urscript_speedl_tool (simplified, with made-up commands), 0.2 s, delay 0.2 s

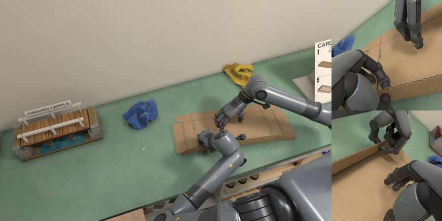R 227 989 717, -2 100 -1, -94 -2 -35, 88, tips 17 -6 124, 28 99 125, 6 99 125, -17 99 121. L 120 1001 605, 0 100 0, 48 0 -88, 0, tips 16 -36 107, 24 -49 109, 6 -45 64, -14 -43 56. Camera 1027, -5 77 63, 100 7 0

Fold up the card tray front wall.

right: speedl(in_tool([0.001, 0.011, 0.003, 0.00, 0.00, 0.00]), a=5)
right: rq_move(20)
right: set_thumb([0.000, 0.000, 0.000])
right: set_index([0.000, 0.000, 0.000])
right: set_middle([0.000, 0.000, 0.000])
right: set_ring([0.000, 0.000, 0.000])
left: speedl(in_tool([-0.005, 0.002, 0.002, 0.01, -0.02, -0.23]), a=5)
left: rq_move(255)
left: set_thumb([0.000, 0.000, 0.000])
left: set_index([0.000, 0.000, 0.000])
left: set_middle([0.000, 0.000, 0.000])
left: set_ring([0.000, 0.000, 0.000])
